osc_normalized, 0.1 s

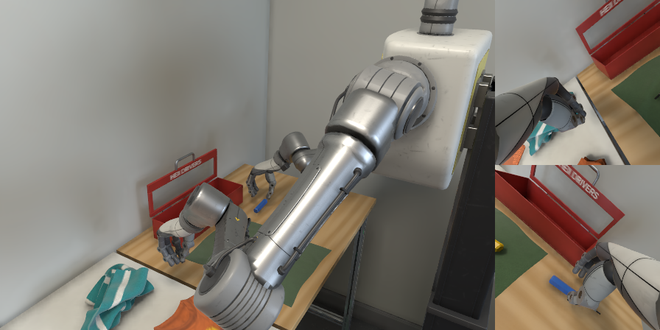R 559 -196 858, 2 0 -100, 99 16 2, 38, tips 14 24 134, 25 78 136, 7 78 135, -12 79 131. L 515 287 908, 0 -1 -100, -100 0 0, 0, tips 18 -47 134, 25 -56 136, 6 -53 135, -11 -55 131. Base. Camera -85 913 1570, 49 -77 -42, -84 -54 1

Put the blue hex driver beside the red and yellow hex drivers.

[0.001, 0.003, -0.051, 0.000, 0.000, 0.000, 0.21, 0.000, 0.000, 0.000, 0.000, 0.000, 0.000, 0.000, 0.000, 0.000, 0.000, 0.000, 0.000, 0.000, 0.000, 0.000, 0.000, 0.000, 0.000, 0.99, 0.000, 0.000, 0.000, 0.000, 0.000, 0.000, 0.000, 0.000, 0.000, 0.000, 0.000, 0.000, 0.000, 0.000, 0.000]
